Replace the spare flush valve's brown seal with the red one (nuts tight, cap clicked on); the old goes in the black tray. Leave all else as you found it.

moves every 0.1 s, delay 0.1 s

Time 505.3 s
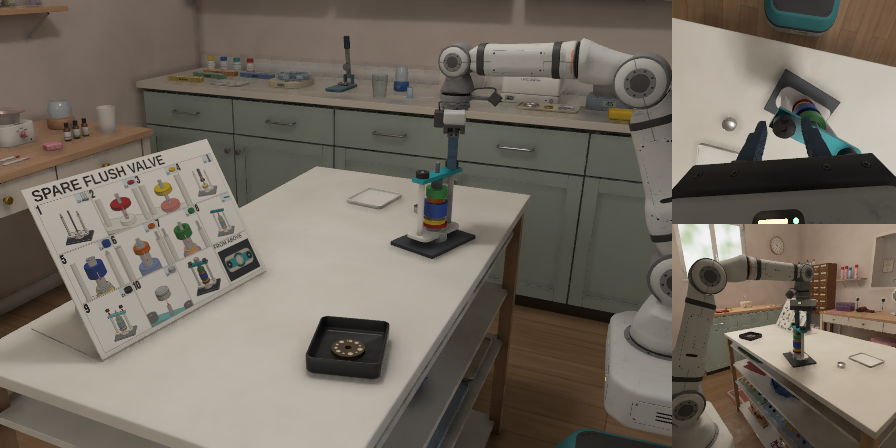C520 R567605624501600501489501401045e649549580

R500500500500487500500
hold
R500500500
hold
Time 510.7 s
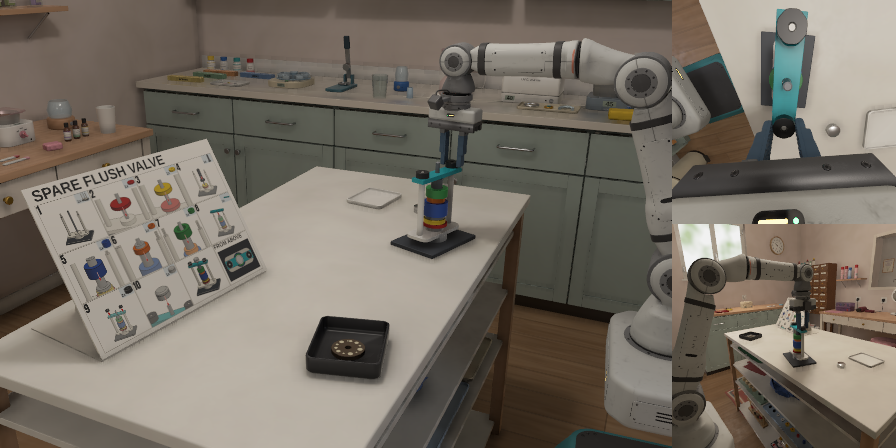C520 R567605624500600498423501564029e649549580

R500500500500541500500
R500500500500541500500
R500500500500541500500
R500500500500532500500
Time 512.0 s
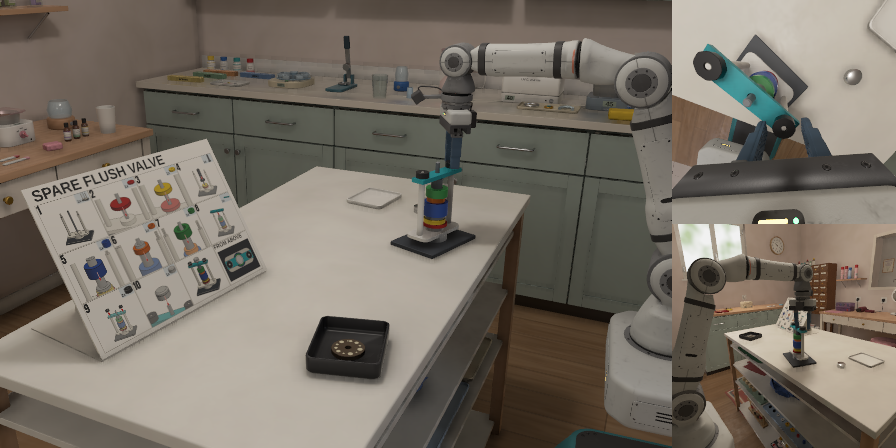C520 R568605624499600499494501600045e649549579

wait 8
R500500500500493500500
R500500500500481500500
R500500500500472500500
R500499500500468500500
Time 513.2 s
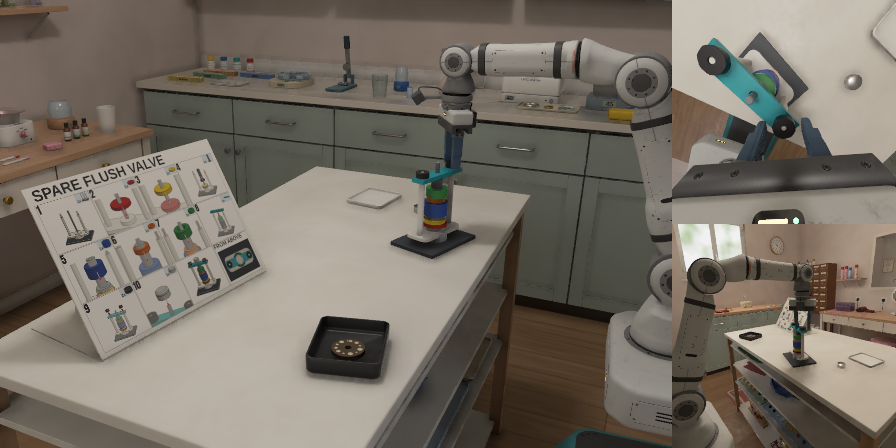C520 R567605624499600499482501598045e649549579

R500499500500468500500
R500500500500468500500
R500500500500468500500
R501500500500468500500
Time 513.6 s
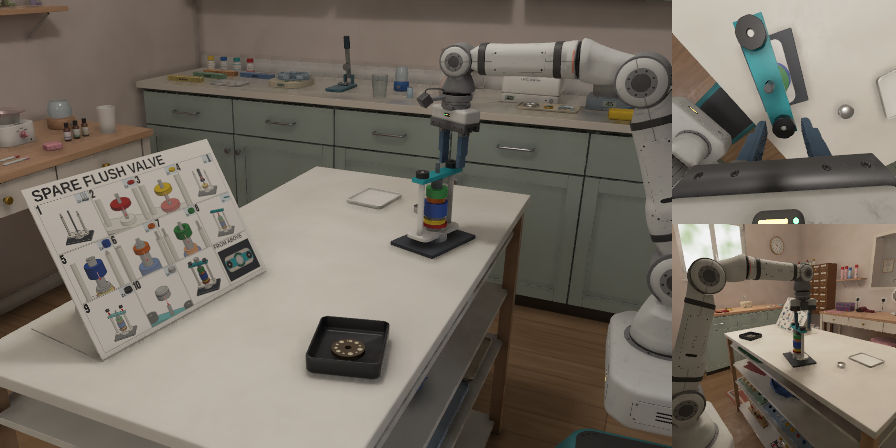C520 R567605624499600499440501580045e649549579

R501500500500468500500
R500500500500468500500
R500500500500468500500
R500500500500468500500
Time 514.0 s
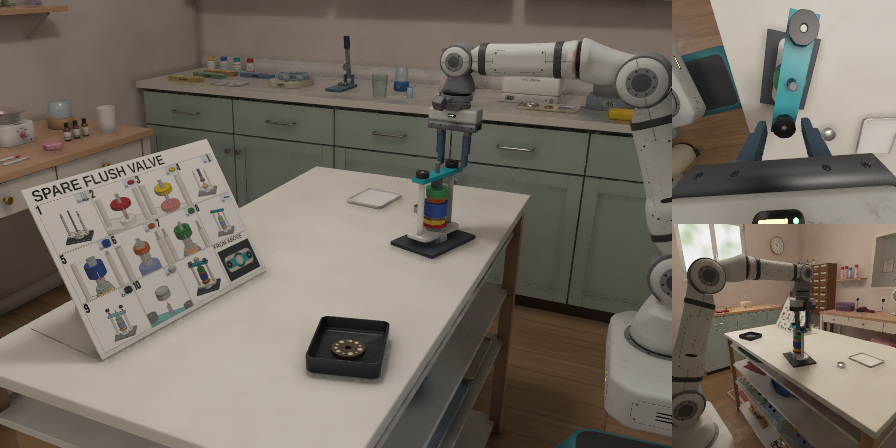C520 R567605624500600498410501544045e649549579

R500499500500468500500
R500499499500468500500
R500500499500469500500
R500500500500469500500
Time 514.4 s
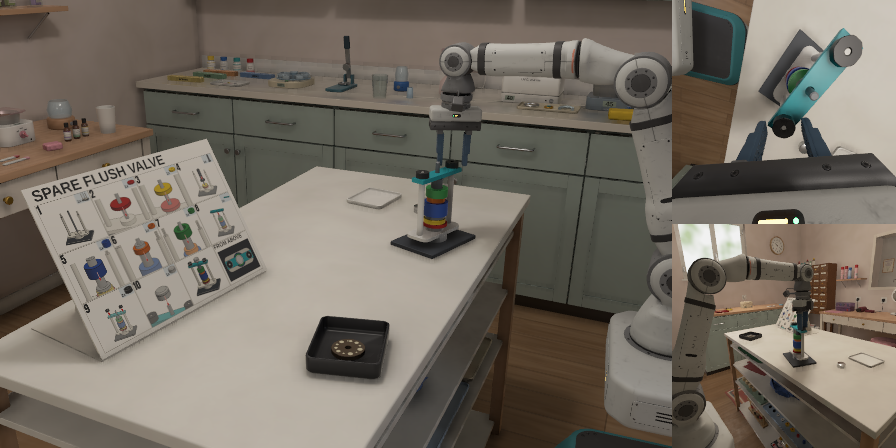C520 R567605624501600499400501499045e649549580

R500500501500468500500
R500500500500468500500
R500500500500468500500
R500500500500468499500
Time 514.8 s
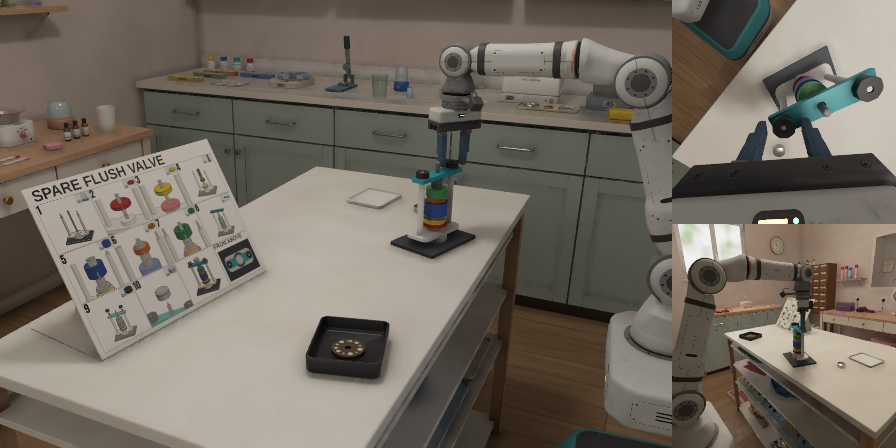C520 R567605624501600499411501455045e649549580

R500500501500468500500
R500500500500468500500
R501499500500468500500
R500499500500468500500
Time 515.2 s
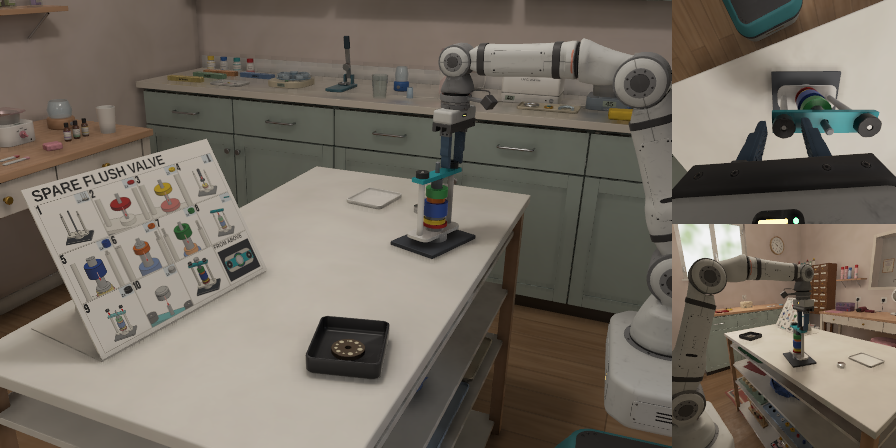C520 R567605624502600500441501419045e649549580

R500500500500468500500
R500500500500469500500
R500500499500469500500
R500500500500475500500
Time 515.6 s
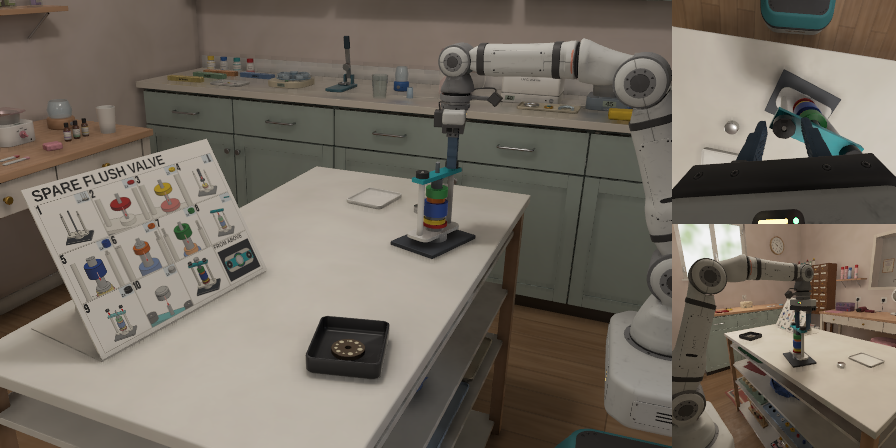C520 R567605624502600500483501401045e649549580

R500500500500487500500
hold
hold
hold
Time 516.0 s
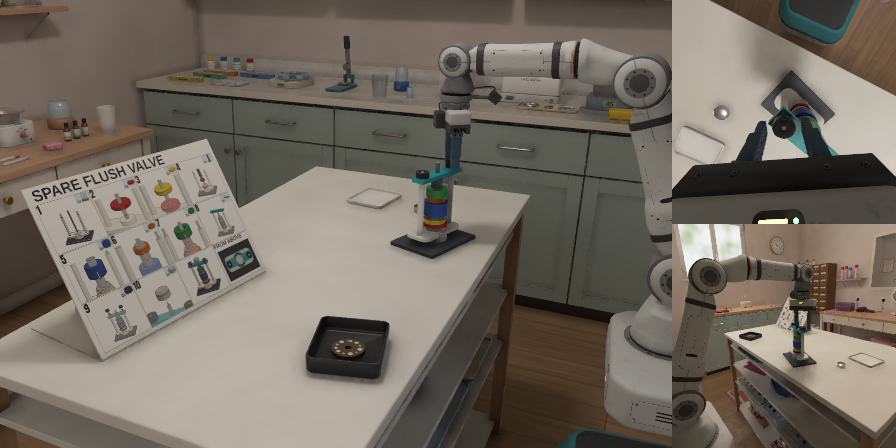C520 R567605624502600501506501400045e649549580

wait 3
R500500500500500500494
hold
R500500500500500500494
R500499500500500500494
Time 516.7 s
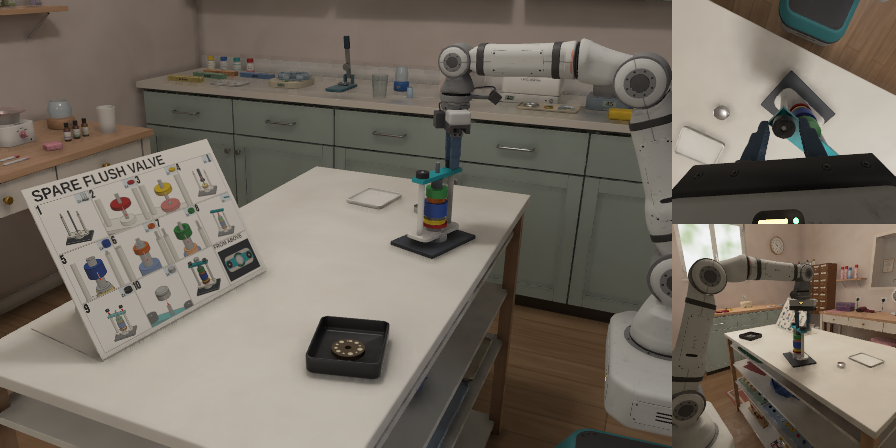C520 R567605624502600501506501400036e649549580

R500499500500500500494
R500500500500500500494
R501500500500500500494
hold
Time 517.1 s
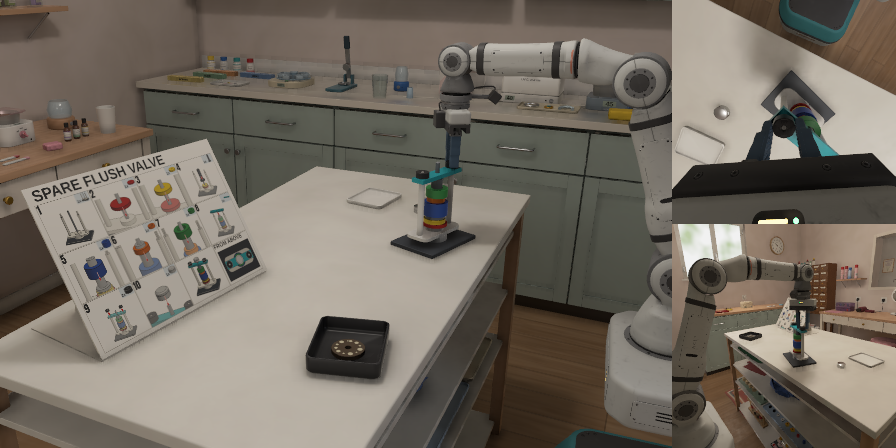C520 R567605624502600501506501400029e649549580

hold
R500500500500500500494
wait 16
R500500500500509500500
R500500500500525500500
R500500500500537500500
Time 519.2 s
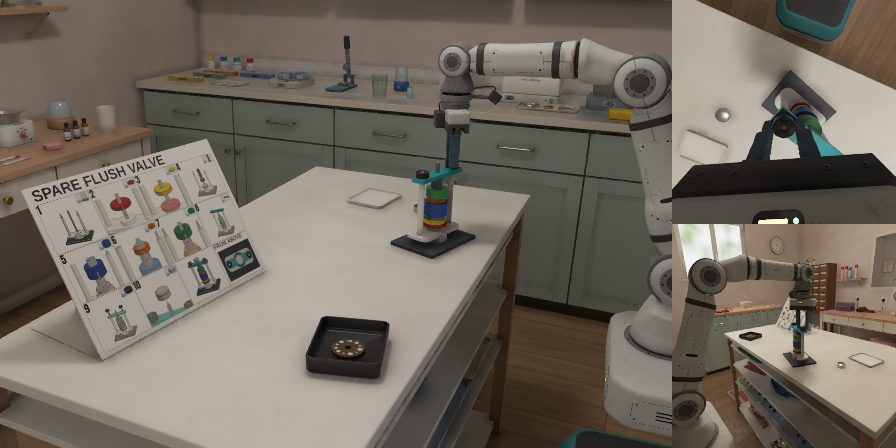C520 R567605624502600501497501400029e649549580

R500500500500541500500
R500500500500541500500
R500500500500541500500
R500500500500541500500
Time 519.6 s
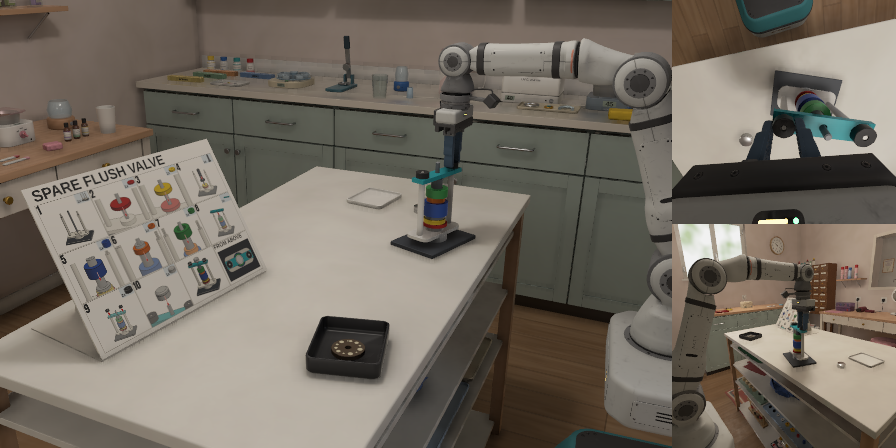C520 R567605624502600500442501419029e649549580

R500500500500541500500
R500500500500541500500
R500500500500541500500
R500500500500541500500
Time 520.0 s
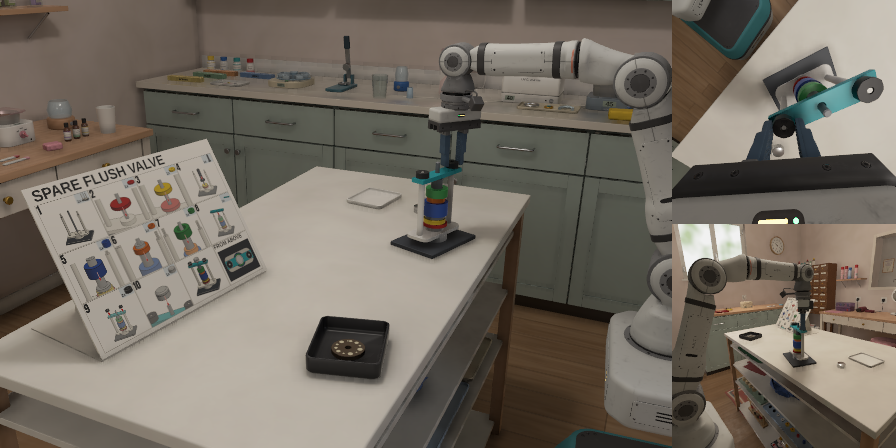C520 R567605624501600499406501465029e649549580

R500500500500541500500
R501500500500541500500
R501500500500541500500
R500500500500542500500
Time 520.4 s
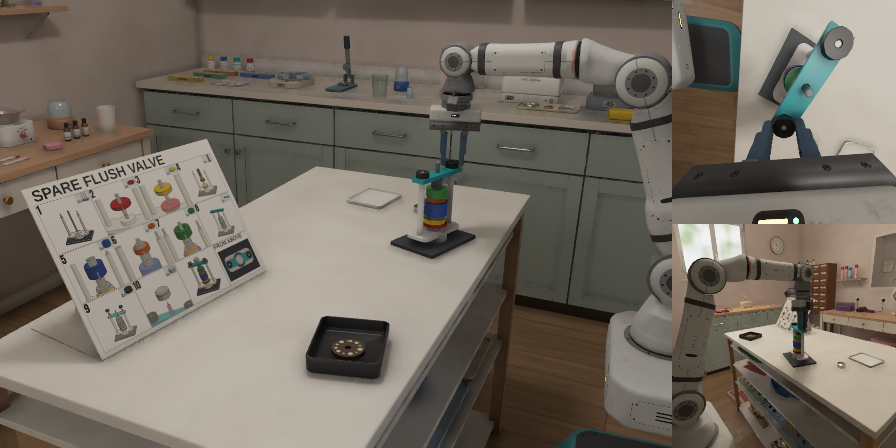C520 R567605624500600498403501524029e649549580

R500500500500542500500
R500500500500541500500
R500500500500541500500
R500500500500541500500
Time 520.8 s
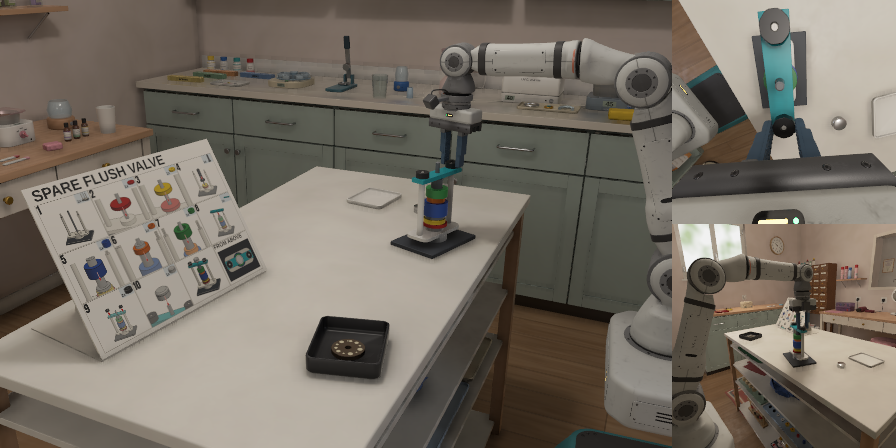C520 R567605624499600498433501575029e649549579

R500500500500541500500
R500500500500541500500
R500500500500532500500
R500500500500517500500
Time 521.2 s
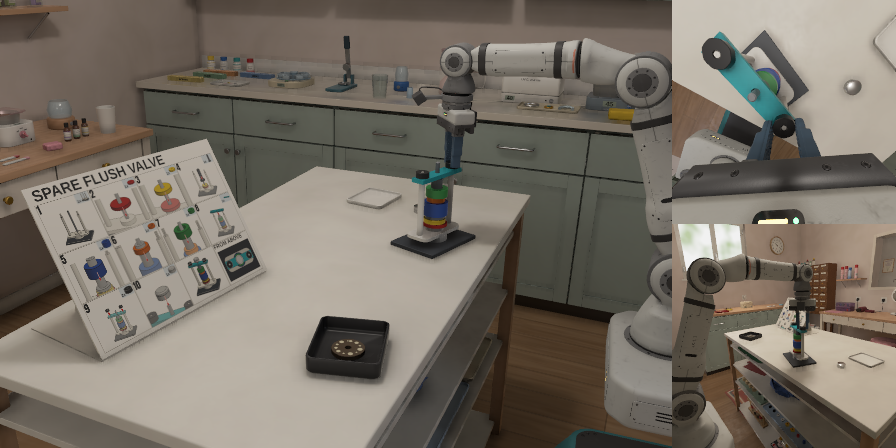C520 R568605624499600499486501599029e649549579

hold
hold
R500500500500500500516
hold
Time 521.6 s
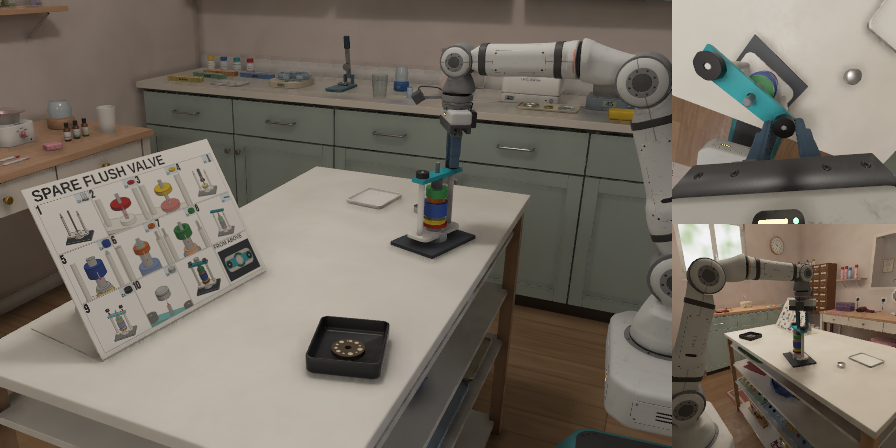C520 R568605624498600499494501600029e649549579

hold
hold
hold
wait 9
R500500500500493500500
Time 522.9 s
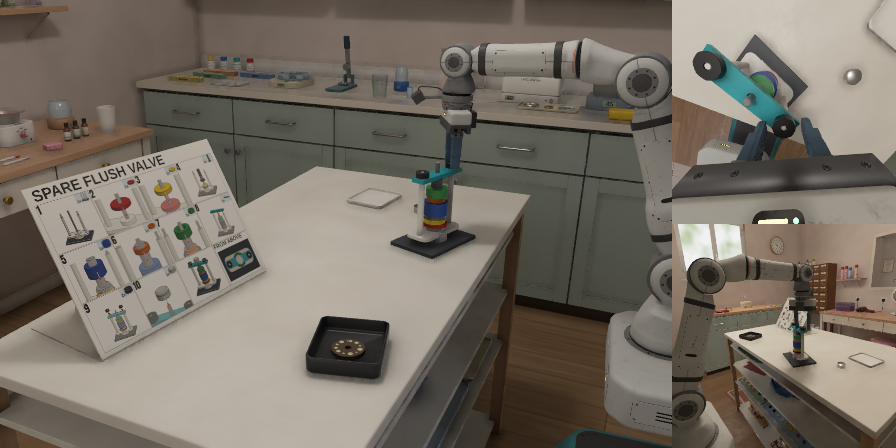C520 R568605624498600499494501600045e649549579

R500500500500481500500
R500500500500472500500
R500499500500468500500
R500499500500468500500
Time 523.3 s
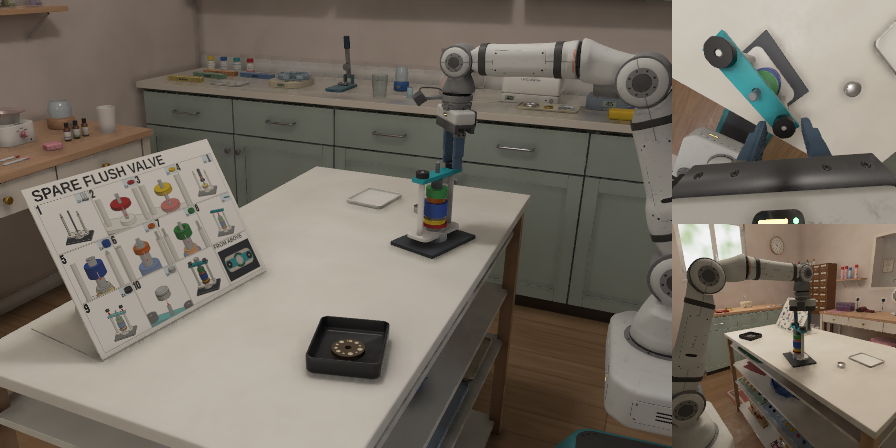C520 R568605624499600499471501596045e649549579

R500500500500468500500
R500500500500468500500
R500500500500468500500
R500500500500468500500
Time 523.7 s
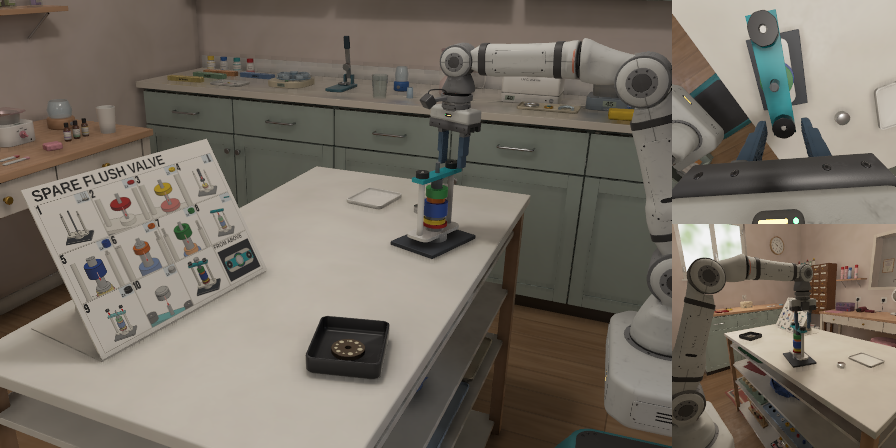C520 R567605624499600499431501572045e649549579

R500500500500468500500
R501500500500468500500
R501500500500468500500
R500499499500468500500
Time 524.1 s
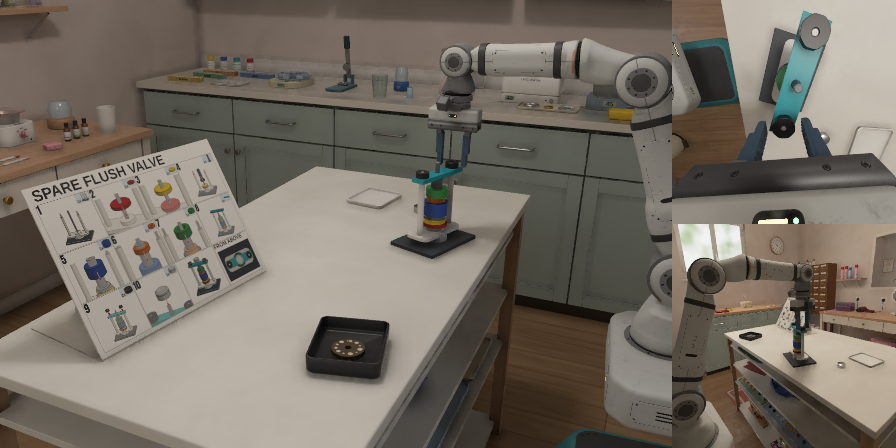C520 R567605624500600498406500534045e649549579

R500499499500468500500
R500500500500468500500
R500500500500469500500
R500500500500469499500
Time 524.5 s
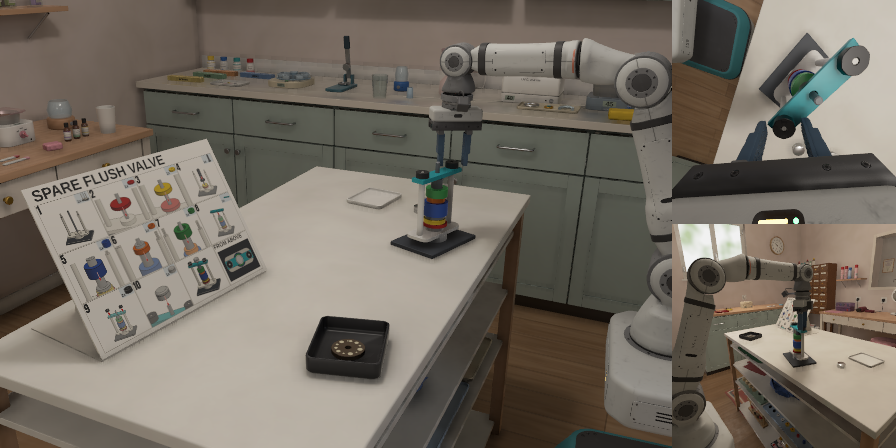C520 R567605624500600499401500488045e649549579

R500500500500468499500
R500500500500468500500
R500500500500468500500
R500499500500468500500
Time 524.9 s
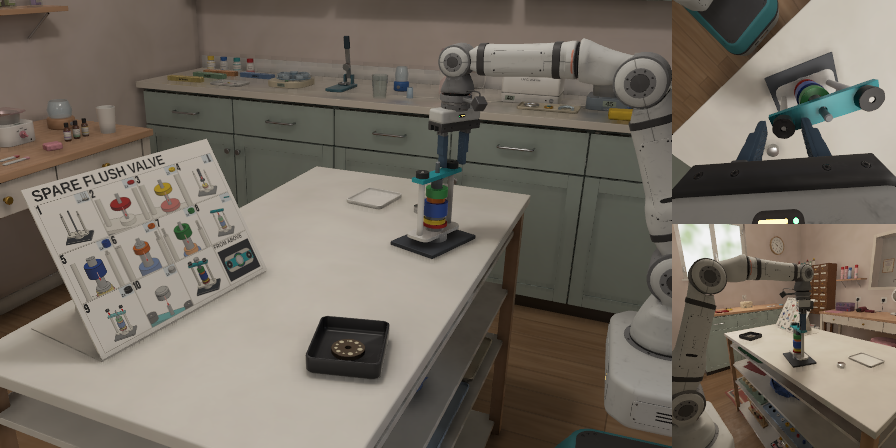C520 R567605624502600499417501445045e649549580

R500500500500468500500
R500500500500468500500
R500500500500468500500
R500500500500468500500
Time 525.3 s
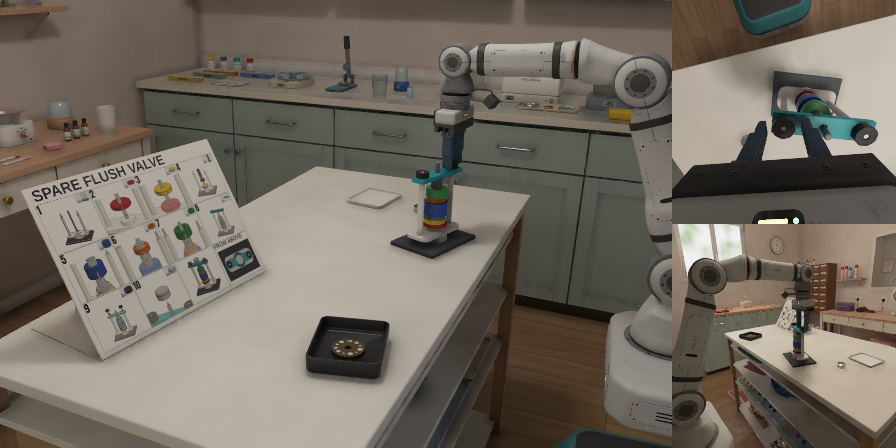C520 R567605624502600500451501413045e649549580

R501500500500468500500
R501499500500469500500
R500499501500476500500
R500500501500487500500
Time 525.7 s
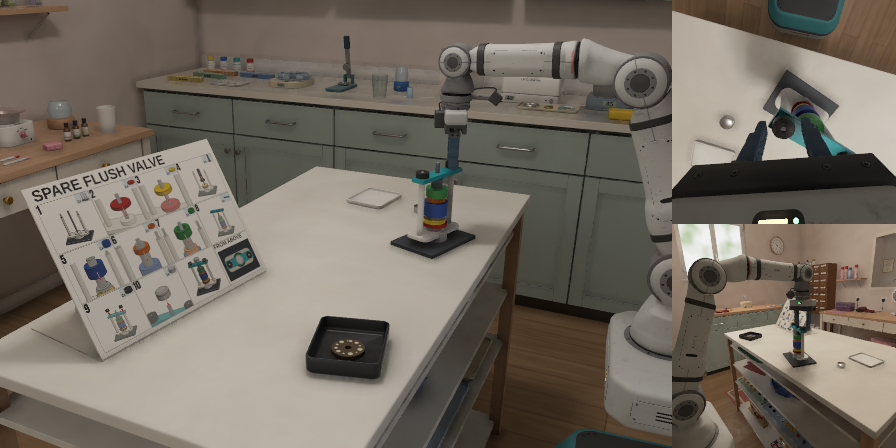C520 R567605624502600501495501400045e649549580

hold
R500500500
hold
hold
hold
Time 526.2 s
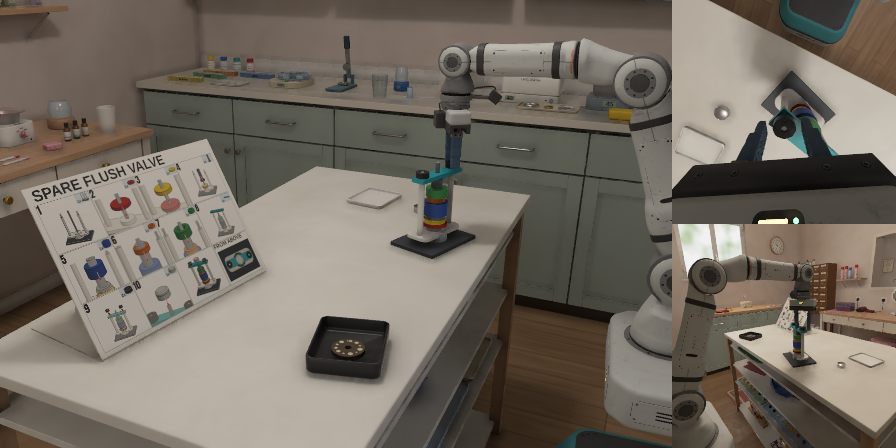C520 R567605624502600501506501400045e649549580

hold
R500500500500500500494
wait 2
R500500500500500500494
R500499500500500500494
R500499500500500500494
